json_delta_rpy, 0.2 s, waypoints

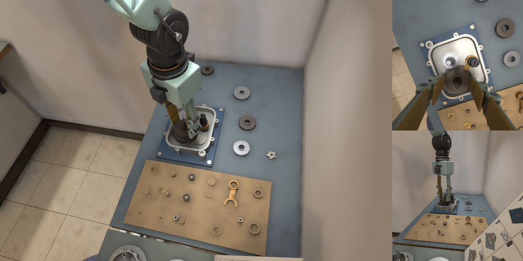R 607 -315 92, 0 0 -100, -46 -89 0, 63. Camera 213 -510 733, 50 20 -84, 23 -97 -10

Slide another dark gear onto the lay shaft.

{"arm": {"position": {"x": -0.3, "y": -0.4, "z": -3.5}, "grip": 0.30}}
